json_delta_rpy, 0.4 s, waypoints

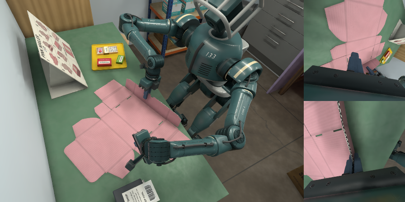R 401 -33 47, 23 6 -97, -94 -25 -24, 3. L 592 205 119, 0 -58 -82, 0 -82 58, 0. Base. Camera 767 487 823, -38 -49 -79, -84 54 7

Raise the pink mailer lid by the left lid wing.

{"right": {"position": {"x": -12.6, "y": -1.0, "z": 0.5}, "rotation": {"roll": 0.2, "pitch": -0.1, "yaw": -2.6}, "grip": 0.00}, "left": {"position": {"x": 1.4, "y": -2.9, "z": -6.6}, "rotation": {"roll": -2.2, "pitch": -0.4, "yaw": 1.2}}, "base": {"forward": -0.5, "left": 0.0, "turn_left": 0.0}}
